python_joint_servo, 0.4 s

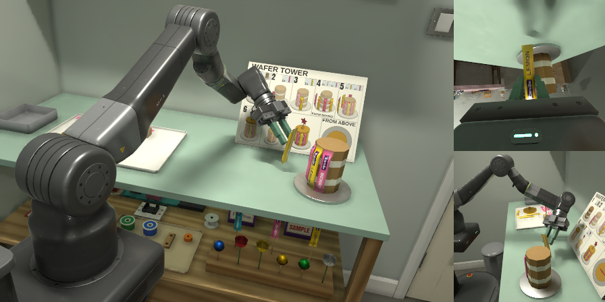R joints 2 70 50 -47 91 -48, 674 -232 114, -37 -72 -59, 86 -50 6, 23. Torso joints 430. Base. Camera -304 -429 561, 82 33 -46, 41 -91 9
arm.servo_j([0.040, 1.215, 0.871, -0.818, 1.580, -0.833])
arm.gripper.move(0.023)
torso.move(0.430)
base.move(0.000, 0.000, 0.000)

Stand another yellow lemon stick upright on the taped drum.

arm.servo_j([0.099, 1.300, 0.860, -1.016, 1.568, -0.900])
arm.gripper.move(0.018)
